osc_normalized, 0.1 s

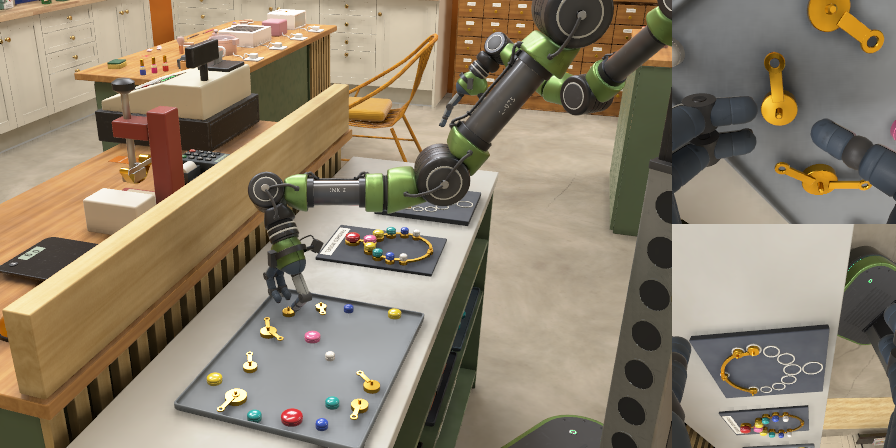R 700 -229 993, -14 22 -97, -84 -54 0, 126, tips 0 -75 146, 12 74 147, -12 74 147. L 367 651 847, 0 0 -100, -100 7 0, 32, tips 0 25 129, 12 -24 130, -12 -24 130. Base. Camera -712 1380 1608, 72 -57 -41, -62 -79 0

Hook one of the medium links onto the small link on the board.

[0.000, 0.000, 0.000, 0.000, 0.000, 0.000, -1.00, 0.000, 0.000, 0.000, 0.000, 0.000, 0.000, 0.000, 0.000, 0.000, 0.003, -0.002, -0.008, -0.010, -0.009, -0.014, 0.49, 0.000, 0.000, 0.000, 0.000, 0.000, 0.000, 0.000, 0.000, 0.000, 0.000, 0.000, 0.000]
